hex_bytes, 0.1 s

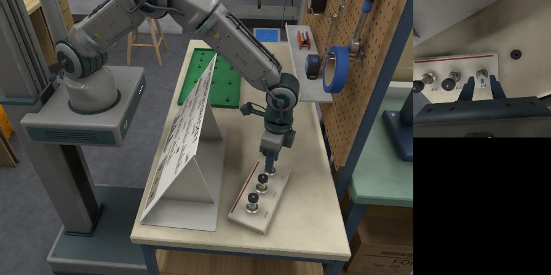R 168 654 637, 0 100 0, 45 0 89, 33. Base. Camera 1546, -1 66 75, 100 1 0

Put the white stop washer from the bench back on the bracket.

800800800800800800B31800800800
